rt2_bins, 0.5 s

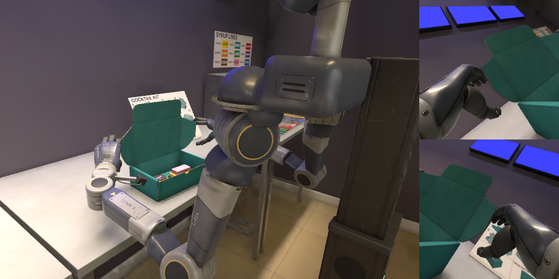R 599 -190 1025, 72 54 -45, 36 26 89, 70, tips 15 4 124, 20 89 125, 4 89 125, -12 90 121, -28 92 108. L 600 181 1024, 71 -54 -45, -36 26 -89, 70, tips 15 -4 124, 20 -90 125, 4 -89 125, -13 -90 122, -27 -89 109. Base. Camera -174 609 1368, 62 -72 -31, -75 -66 4

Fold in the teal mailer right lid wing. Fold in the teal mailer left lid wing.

0 127 129 128 128 128 128 68 128 128 128 129 127 128 128 128 128 128 128 128 128 128 128 126 127 128 128 128 129 68 128 128 128 128 129 128 128 128 128 128 128 128 128 128 128 128 128 128
